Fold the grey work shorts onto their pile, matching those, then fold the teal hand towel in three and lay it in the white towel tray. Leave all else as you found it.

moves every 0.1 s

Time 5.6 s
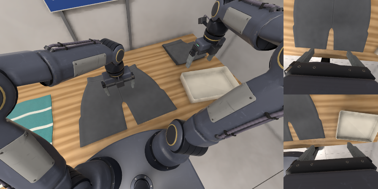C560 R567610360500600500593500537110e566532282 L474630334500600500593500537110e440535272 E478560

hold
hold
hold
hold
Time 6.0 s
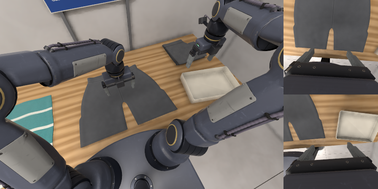C559 R566610360500600500593500537110e564532284 L474629334500600500593500537110e438535274 E478560

hold
hold
hold
hold
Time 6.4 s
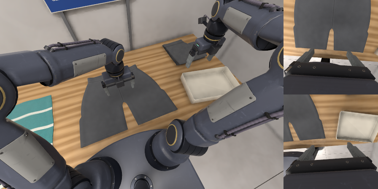C559 R566610360500600500593500537110e564532284 L474629334500600500593500537110e438535274 E478560

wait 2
E508499
E528497
E549494
E557493
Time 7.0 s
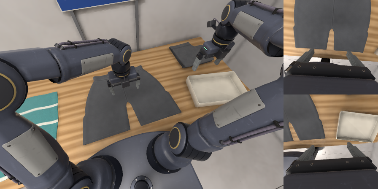C559 R577611353500600500596500529110e568532278 L483630336500600500596500528110e442535279 E483559

E544495
hold
hold
hold
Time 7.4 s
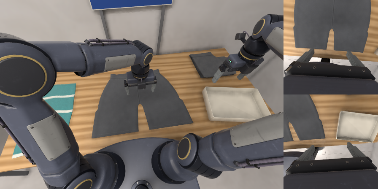C558 R594611340500600500599500514110e574532267 L498630337500600500599500514110e449536287 E492558

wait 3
E500498
E500483
E500457
E500433
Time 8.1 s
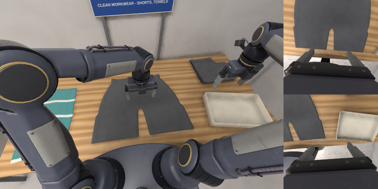C554 R594612339500600500599500513110e574533266 L498631336500600500599500513110e449537286 E492554

E500425
E500440
hold
hold
